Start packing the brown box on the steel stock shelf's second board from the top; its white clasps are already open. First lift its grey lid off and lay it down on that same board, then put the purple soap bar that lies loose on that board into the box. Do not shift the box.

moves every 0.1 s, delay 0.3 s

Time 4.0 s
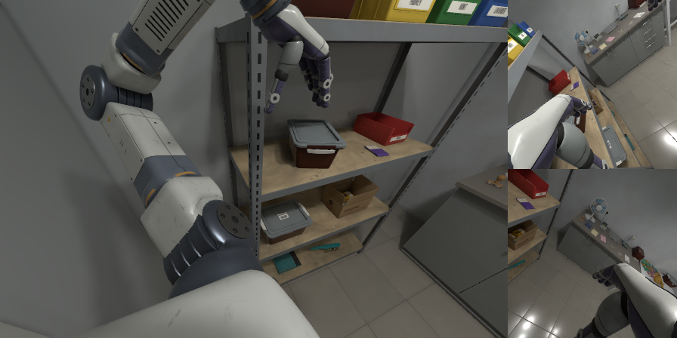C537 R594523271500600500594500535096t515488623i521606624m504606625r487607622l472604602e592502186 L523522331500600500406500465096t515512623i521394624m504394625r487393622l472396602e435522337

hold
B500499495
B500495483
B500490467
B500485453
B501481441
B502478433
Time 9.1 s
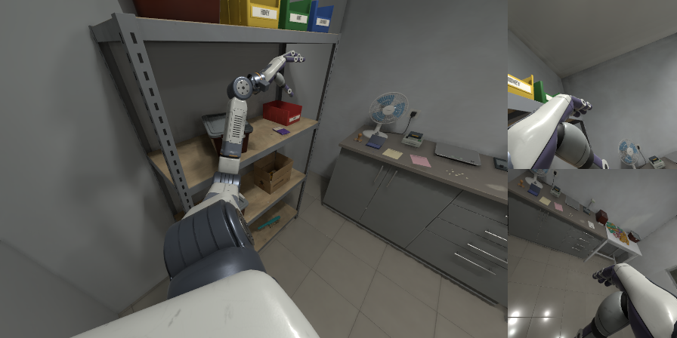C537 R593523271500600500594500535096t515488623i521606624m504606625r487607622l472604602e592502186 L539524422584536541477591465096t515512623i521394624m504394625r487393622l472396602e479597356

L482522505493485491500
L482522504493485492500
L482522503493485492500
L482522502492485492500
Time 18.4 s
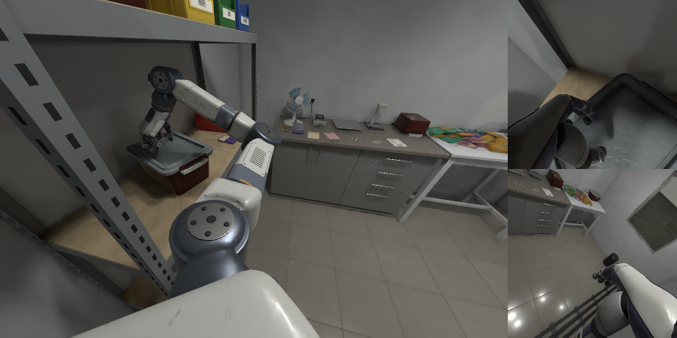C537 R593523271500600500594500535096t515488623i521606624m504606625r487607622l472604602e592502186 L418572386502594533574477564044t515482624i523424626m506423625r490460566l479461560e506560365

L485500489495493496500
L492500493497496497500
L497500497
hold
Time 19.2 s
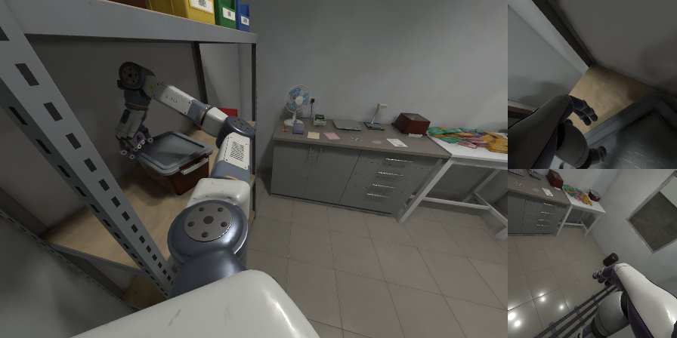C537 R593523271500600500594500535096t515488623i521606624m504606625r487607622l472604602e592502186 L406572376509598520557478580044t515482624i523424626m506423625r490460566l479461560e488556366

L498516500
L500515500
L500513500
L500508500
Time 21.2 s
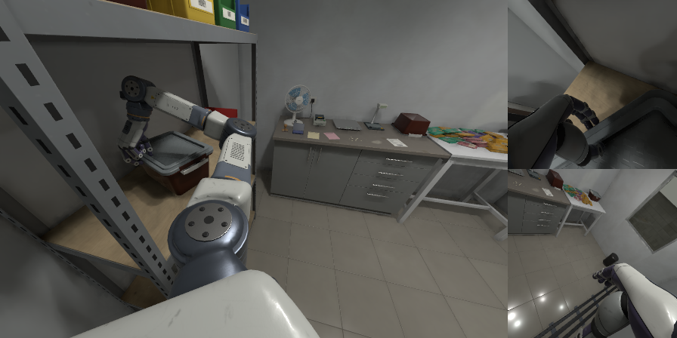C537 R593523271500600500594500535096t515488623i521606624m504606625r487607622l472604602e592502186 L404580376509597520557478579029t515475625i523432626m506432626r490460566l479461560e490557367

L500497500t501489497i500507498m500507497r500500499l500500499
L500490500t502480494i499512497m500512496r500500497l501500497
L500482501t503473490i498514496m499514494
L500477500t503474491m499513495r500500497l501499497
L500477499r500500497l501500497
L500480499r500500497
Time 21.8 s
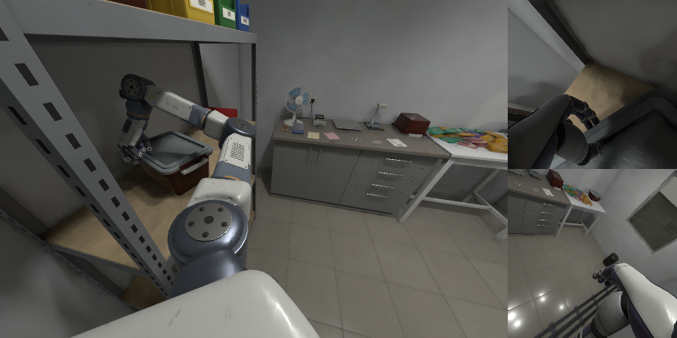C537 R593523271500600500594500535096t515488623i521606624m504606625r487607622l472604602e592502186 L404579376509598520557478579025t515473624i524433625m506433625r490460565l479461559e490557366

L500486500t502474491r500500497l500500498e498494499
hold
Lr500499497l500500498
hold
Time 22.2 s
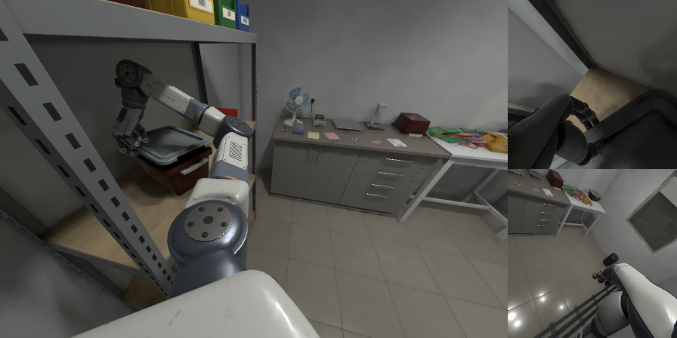C537 R593523271500600500594500535096t515488623i521606624m504606625r487607622l472604602e592502186 L404571376509598520557479579024t515472624i523434625m506434625r490460562l479461555e486556366

Ll500499498
L499499498
L495499489r500499499
L490500478
L486500467r499499499l500499499
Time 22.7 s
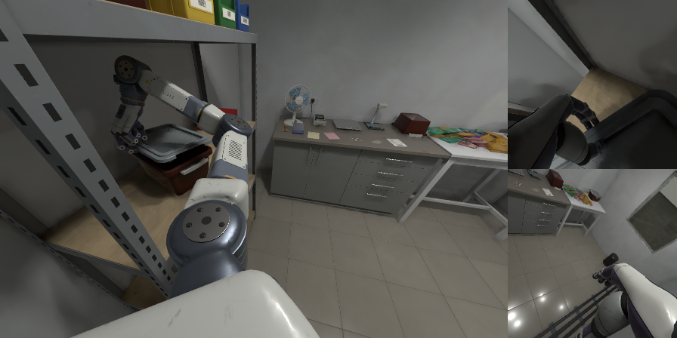C537 R593523271500600500594500535096t515488623i521606624m504606625r487607622l472604602e592502186 L404569376509598520557479579024t515472624i523434625m506434625r490460558l479461553e486555366

L483500460
L480499455
L479500452r500498499
L479500451
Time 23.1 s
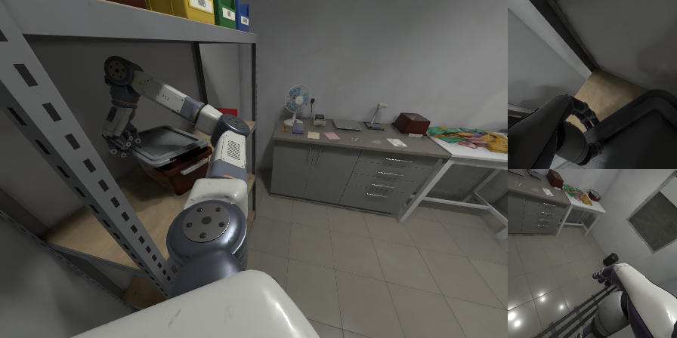C537 R593523271500600500594500535096t515488623i521606624m504606625r487607622l472604602e592502186 L401569368509598520557479579024t515472624i523434625m506434625r490459557l478459551e484555366

L479500452
L479499452
L479500451
L480505452
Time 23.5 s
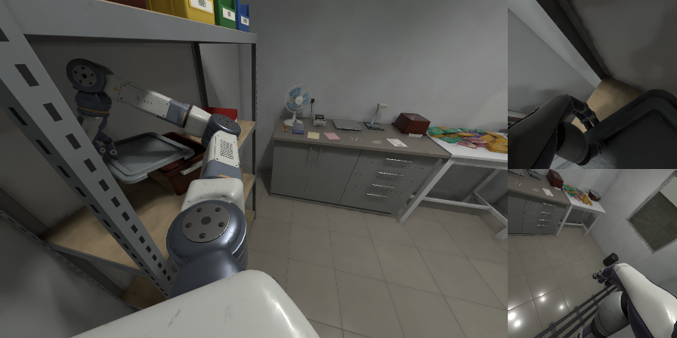C537 R593523271500600500594500535096t515488623i521606624m504606625r487607622l472604602e592502186 L393569350509597520557478579024t515472624i523434625m506434625r490457556l478458551e477554366

L481512456
L486525469
L492536482
L497543494
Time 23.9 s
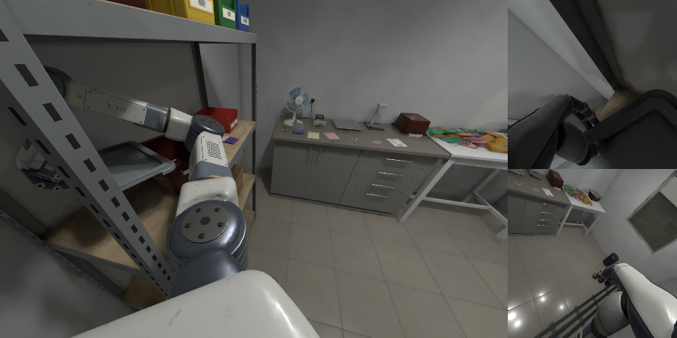C537 R593523271500600500594500535096t515488623i521606624m504606625r487607622l472604602e592502186 L385569330509598520557478579024t515472624i523434625m506434625r490457556l478459551e465554363

L501546500
L504545504
L506543506
L507538507
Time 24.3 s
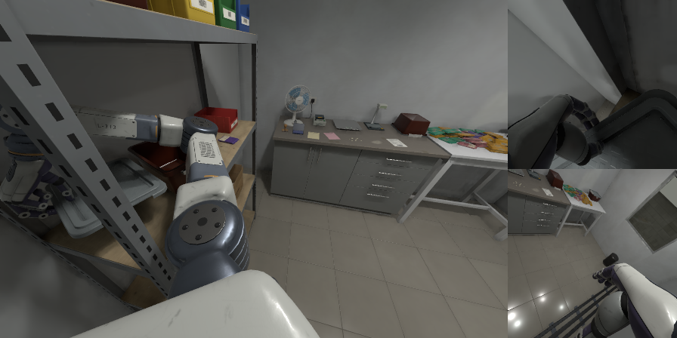C537 R593523271500600500594500535096t515488623i521606624m504606625r487607622l472604602e592502186 L381582321509597520557478579023t515472624i523434625m506434625r490457556l478458551e463554363

L507532507
L506525505
L504521503
L502517502
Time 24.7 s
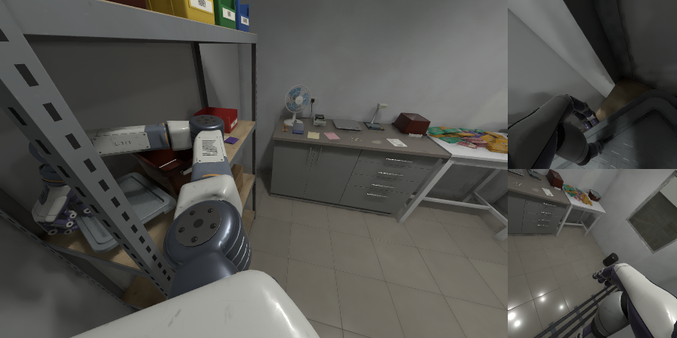C537 R593523271500600500594500535096t515488623i521606624m504606625r487607622l472604602e592502186 L382600322509598520557478579024t515472624i523434625m506434625r490457556l478458551e469553364

L500514501
L500508500
hold
hold
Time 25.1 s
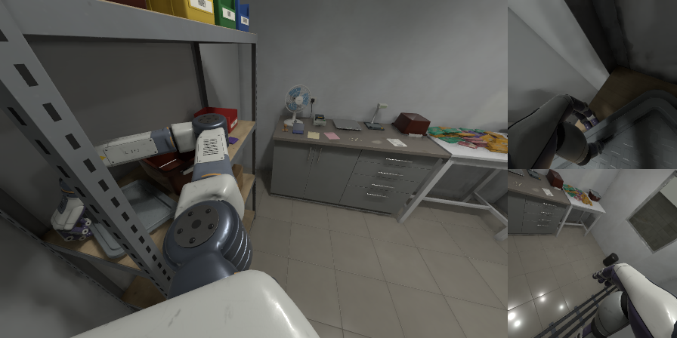C537 R593523271500600500594500535096t515488623i521606624m504606625r487607622l472604602e592502186 L384609324509598520557479579023t515472624i523434625m506434625r490457556l478458551e471553365

hold
L500500500t501486496i500506498m500506498
Lt499500500i500501500m500501500
Lt500502500i500498500m500498500
Lt500504500i499496500m500496500
Lt500510500i500489500m500489500r500501502l500501501
Lt501522499i500479500m500477499r500504504l501503503
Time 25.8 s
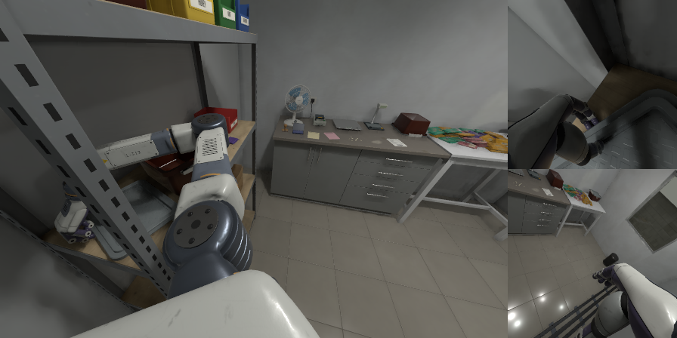C537 R593523271500600500594500535096t515488623i521606624m504606625r487607622l472604602e592502186 L384611324509598520557478579025t515473624i524433625m506433626r490457556l478458551e471553365

Lt501529500i500472500m500467499r500501505l501502505
Lt500522500i500474499m500464496r500501503
Li500478497m500470495r500499504l500500502
Li501484496m500478496r500500503l500500502
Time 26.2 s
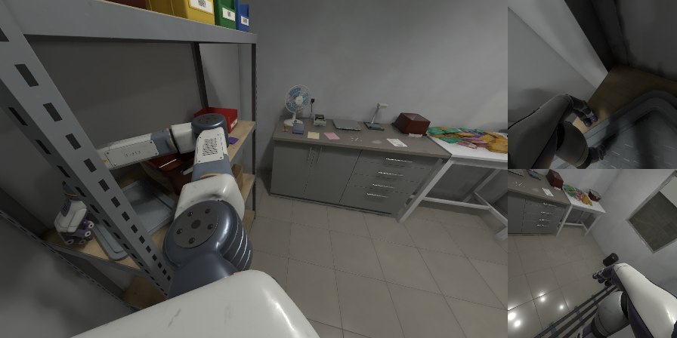C537 R593523271500600500594500535096t515488623i521606624m504606625r487607622l472604602e592502186 L384611324509598520557478579047t515484625i523423625m506423625r490458558l478460552e471553365

Li501499500r500499503
Lt500499500i500507502m501493500r500500502l501500502
L499502500m501503503r500500502
L500501501i500509502m500514504l500500502
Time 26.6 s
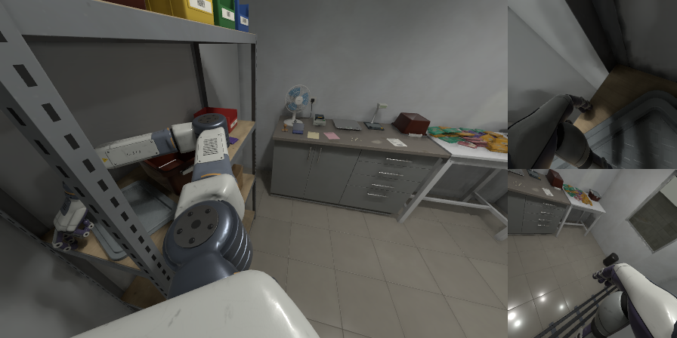C537 R593524271500600500594500535096t515488623i521606624m504606625r487607622l472604602e592502186 L384610324508598519558480579096t515506625i523393623m506391621r490459563l478461556e471553365

L501495502i500509502m500515504r500501501
L501485503i500508502m500516503r500501501l500500501
L502472506501501500500i500501501m500516503
L503460510i500498500m500505501
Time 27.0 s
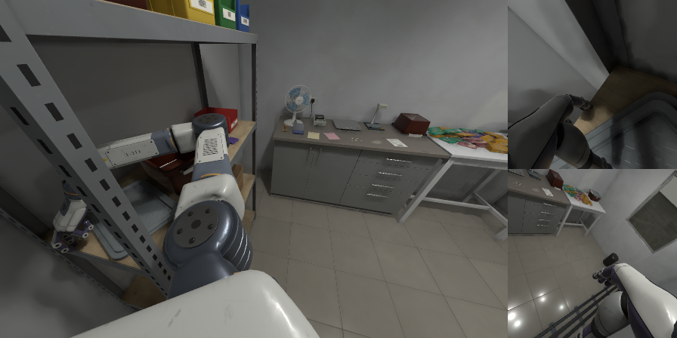C537 R593523271500600500594500535096t515488623i521606624m504606625r487607622l472604602e592502186 L384611324508598519557480579096t514505625i524397625m507387623r490459565l479461558e472553365

L506454517500502501500m500499500
L509453524499504501500
L513460534498509502500
L516469541497513503500
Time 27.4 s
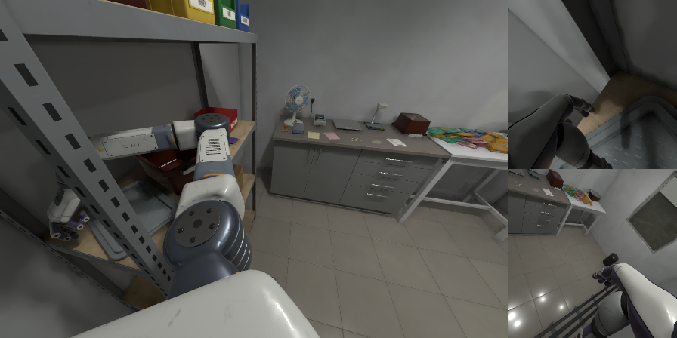C537 R593523271500600500594500535096t515488623i521606624m504606625r487607622l472604602e592502186 L385601326509598520558479579088t515505625i524402626m506403626r490460566l479461559e473553365

L518477546496517504500
L518482546496518505500
L519484546496519505500
L519484545496519505500
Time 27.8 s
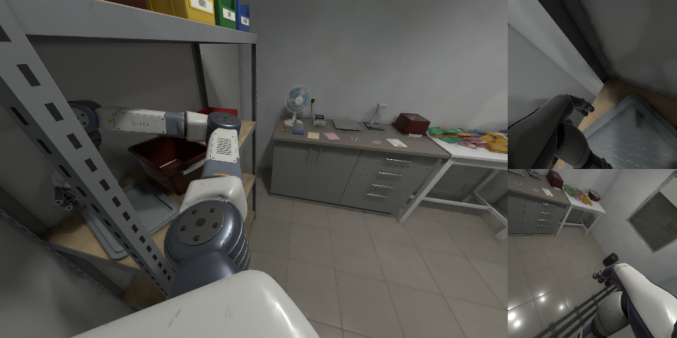C537 R593523271500600500594500535096t515488623i521606624m504606625r487607622l472604602e592502186 L389584339508598516567483572089t515506625i524401626m506401626r490460566l479461559e482552366

L518484546496519505500
L518484546496519505500
L518485546496518505500
L519485546496518505500
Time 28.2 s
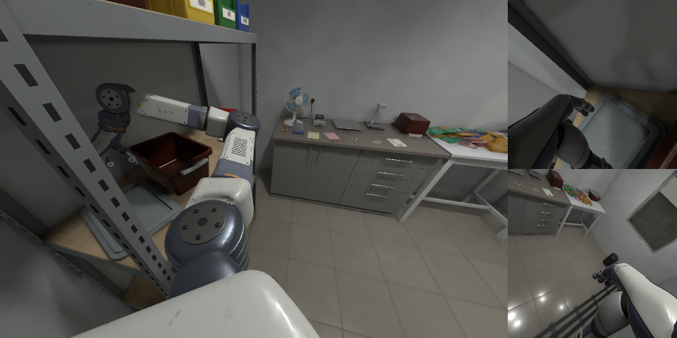C537 R593523271500600500594500535096t515488623i521606624m504606625r487607622l472604602e592502186 L396577357504600509584492553089t515506625i524401626m506401626r490460566l479461559e495552366

L519485545496518504500
L519486544496519504500
L519488543496519505500
L519490541497519505500
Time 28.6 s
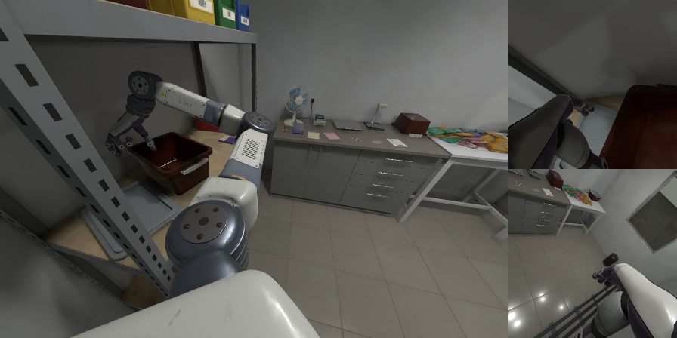C537 R593523271500600500594500535096t515488623i521606624m504606625r487607622l472604602e592502186 L403571375498600502595501530089t515506625i524401626m506401626r490460566l479461559e504553365

L519492540497519505500
L519495538496518505500
L515498529497514504500
L507500515499508502500
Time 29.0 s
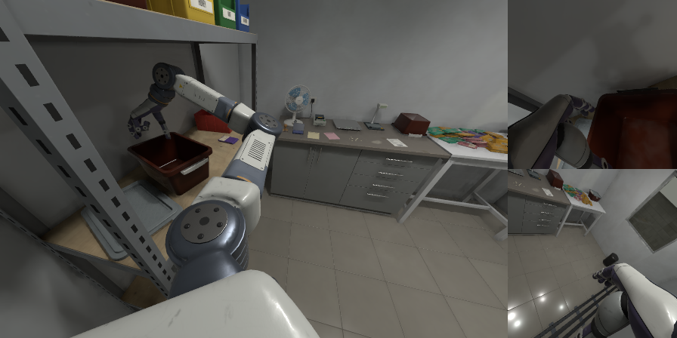C537 R593523271500600500594500535096t515488623i521606624m504606625r487607622l472604602e592502186 L411566393492600497600508504089t515506625i524401626m506401626r490460566l479461559e509553364

L502500504
hold
hold
hold
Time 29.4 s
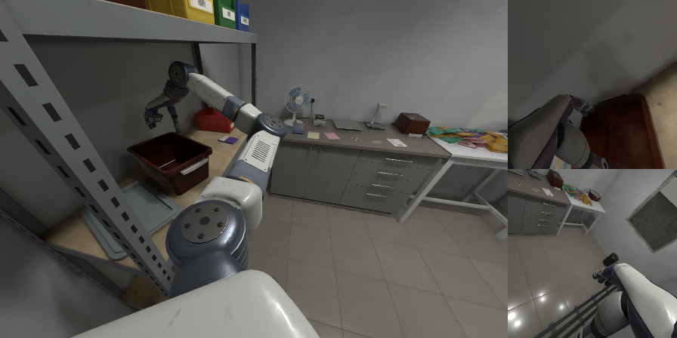C537 R593523271500600500594500535096t515488623i521606624m504606625r487607622l472604602e592502186 L416564404486599495598513484089t515506625i524401626m506401626r490460566l479461559e512553363

hold
L507501514498507502500
L515503526496515504500
L520505532496519505500
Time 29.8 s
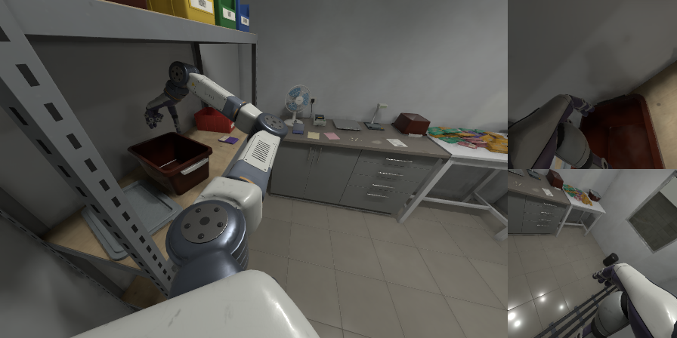C537 R593523271500600500594500535096t515488623i521606624m504606625r487607622l472604602e592502186 L416564404486599495598513483089t515506625i524401626m506401626r490460566l479461559e512553363

L520507531496519505500
L520510529496518505500
L519512528496518505500
L519513527496519505500
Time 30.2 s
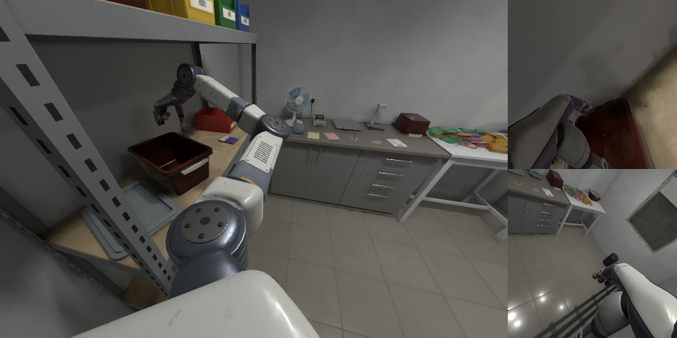C537 R593523271500600500594500535096t515488623i521606624m504606625r487607622l472604602e592502186 L421565412481598494593516467089t515506625i524401626m506401626r490460566l479461559e515554362

L519514526496519505500
L520515526496519505500e511502495
L520514526496518505500
L519514525496518505500
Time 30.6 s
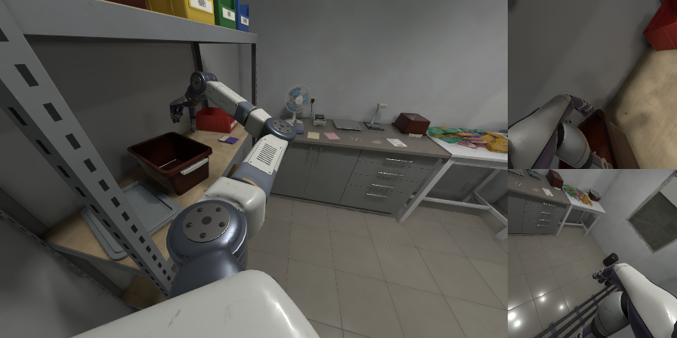C537 R593523271500600500594500535096t515488623i521606624m504606625r487607622l472604602e592502186 L428570424472596494580519443089t515506625i524401626m506401626r490460566l479461559e518556361

L518514525497518505500
L518515525497518505500
L519514526496518505500
L519514526496519505500
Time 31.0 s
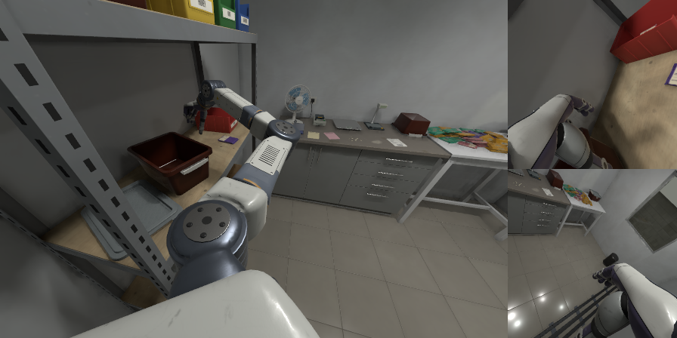C537 R593523271500600500594500535096t515488623i521606624m504606625r487607622l472604602e592502186 L436575435464593496561520423089t515506625i524401626m506401626r490460566l479461559e521556360

L519514525496519505500
L519514525496519505500
L519514525496519505500e494497503
L519514526496519505500
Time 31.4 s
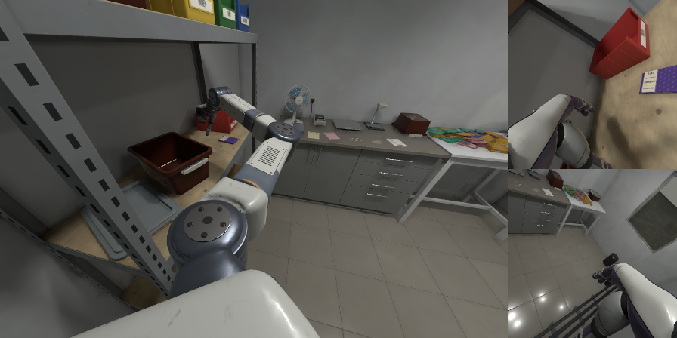C537 R593523271500600500594500535096t515488623i521606624m504606625r487607622l472604602e592502186 L443581446457591501538519409089t515506625i524401626m506401626r490460566l479461559e521558360

L519515525496518505500
L519515525496518505500
L518515525496519504500
L518514525496519504500
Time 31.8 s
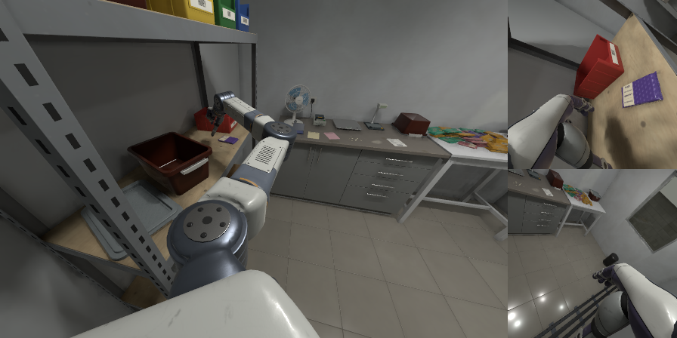C537 R593523271500600500594500535096t515488623i521606624m504606625r487607622l472604602e592502186 L450586455453588507514515402089t515506625i524401626m506401626r490460566l479461559e519557361

L517513525497518504500
L516512523497516504500
L514511520497514503500
L511509515498512503500
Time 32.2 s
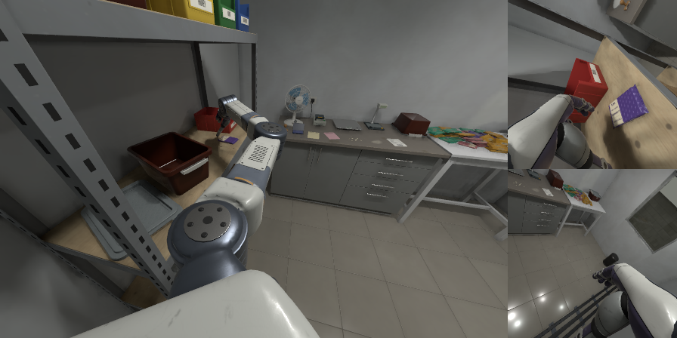C537 R593523271500600500594500535096t515488623i521606624m504606625r487607622l472604602e592502186 L458593467449585515484508402089t515506625i524401626m506401626r490460566l479461559e512558363

L508507511499509502500
L505503506499505501500
hold
hold
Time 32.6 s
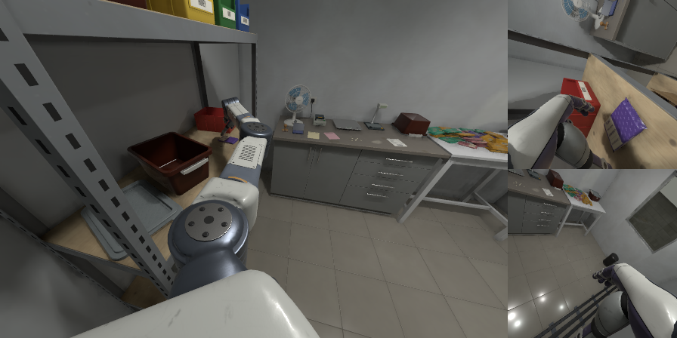C537 R593523271500600500594500535096t515488623i521606624m504606625r487607622l472604602e592502186 L464597475448583522465502407089t515506625i524401626m506401626r490460566l479461559e502559365

L500500500
hold
Li500499500m500501500
Lt501502499i498497499m499514498
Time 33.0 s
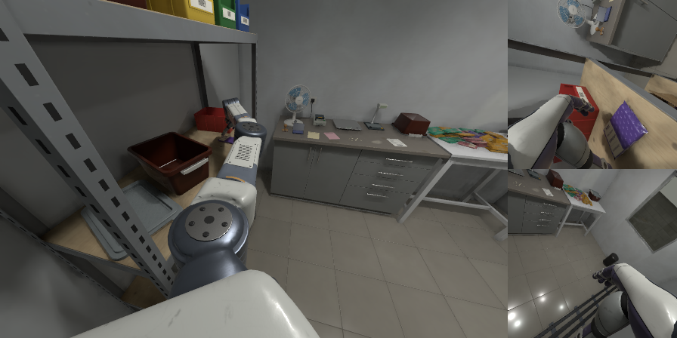C537 R593523271500600500594500535096t515488623i521606624m504606625r487607622l472604602e592502186 L465598477449583523460501408089t515506625i524401626m506401626r490460566l479461559e499559366

Lt501504499i495495499m498541483
Lt500506499i493495498m499551461
Lt500505499i494496499m501536455
Lm501514468
Lm501503487
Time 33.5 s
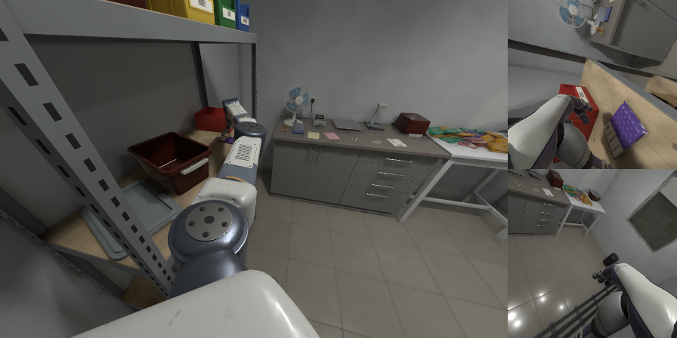C537 R593523271500600500594500535096t515488623i521606624m504606625r487607622l472604602e592502186 L465598477449583523461501408079t515508624i520397625m504432616r490460566l479461559e499559366

Lm501501495
hold
Lm500500499
hold
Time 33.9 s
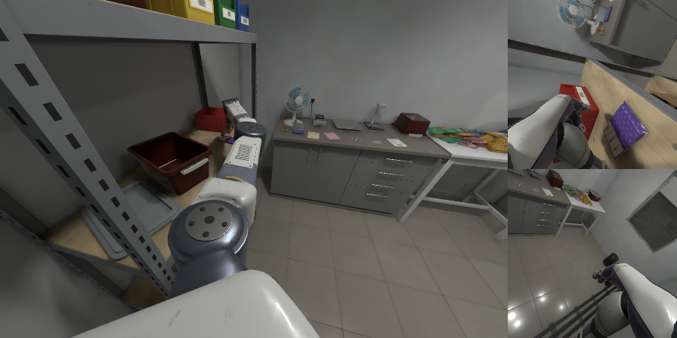C537 R593523271500600500594500535096t515488623i521606624m504606625r487607622l472604602e592502186 L465598477449583523461501408071t515512623i516396624m506457576r490460566l479461559e499559366

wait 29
L499509500t500494501i500503501
L499518501t500492502i500504501
L498523501t500484503i500512503m500500498r500500498l500499498
L499522501t500495501i500502501m500499500r499500500l501500500
L499521501t500490501i500507501m500500498r500500498l500500499
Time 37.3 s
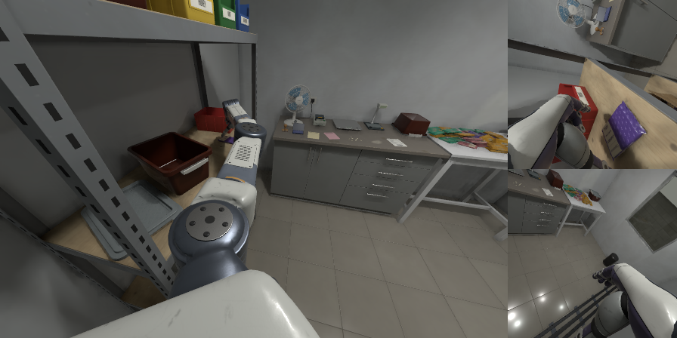C537 R593523271500600500594500535096t515488623i521606624m504606625r487607622l472604602e592502186 L465600477449583523461501408067t515509624i516398625m506457574r490460566l479461559e499560366

L500519500t500502500i500495499m500500501r500500501l500500501
L500517500t500495500i500503500m500500498r500500499l500500499
L500514500t500505499i499491498m500500501r500500501l500500501
L500509500t500497500i500501500m500500499r500500499l501500499
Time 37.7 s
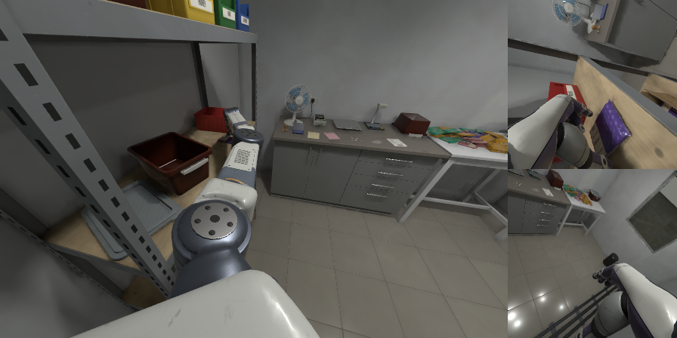C537 R593523271500600500594500535096t515488623i521606624m504606625r487607622l472604602e592502186 L464609477449583523460501408049t515497626i516410628m506456573r490460565l479461558e497564366

L500504500500500499500t501509498i499494498m500500502r500500501l501500501
Lt504510499i500496499
Lt505512498l500500501
Lt505508499
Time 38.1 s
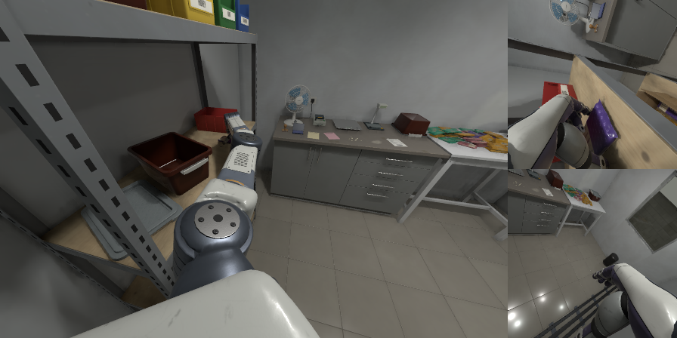C537 R593523271500600500594500535096t515488623i521606624m504606625r487607622l472604602e592502186 L464613477448582523461501408052t512498625i515405627m506456573r490460565l479461558e496567366

Lt503496500i500503500
L500499500t502494501
Li500504500
Lt501494501i500503500
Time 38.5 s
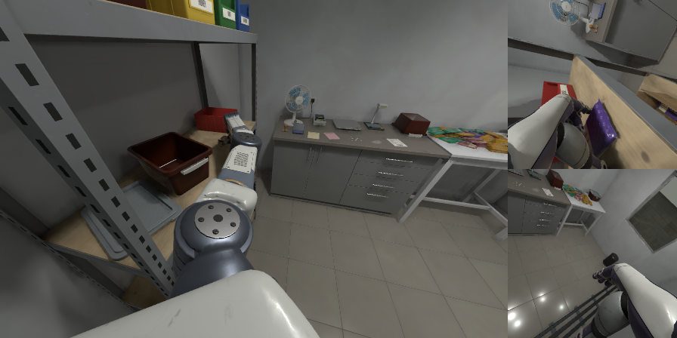C537 R593523271500600500594500535096t515488623i521606624m504606625r487607622l472604602e592502186 L464613477449583523460501408065t513509624i515401626m506456574r490460566l479461559e495567366

Lt501495500i500503500
Li500503500
Lt502496500i500503500
Lt502494500i500503499
Li500503499
Lt502494501i500504500
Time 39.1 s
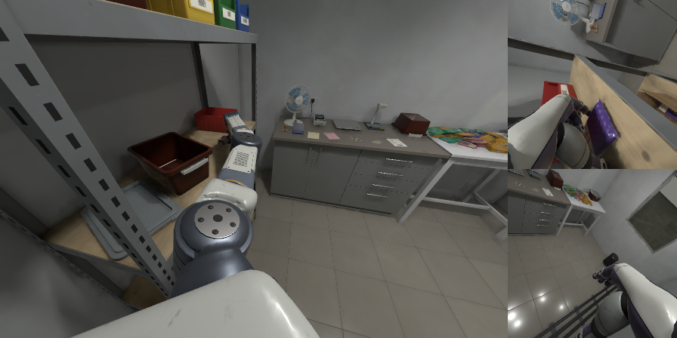C537 R593523271500600500594500535096t515488623i521606624m504606625r487607622l472604602e592502186 L464613477449583523461501408054t513501624i515408626m506456574r490460566l479461559e496567366

Lt502494500i500506500
Li500507500
L500495501
L500484501t502495501i500505501m500500499e505487500
L500476500t500487501i501512500m500500497r500500498l500500498e507483501
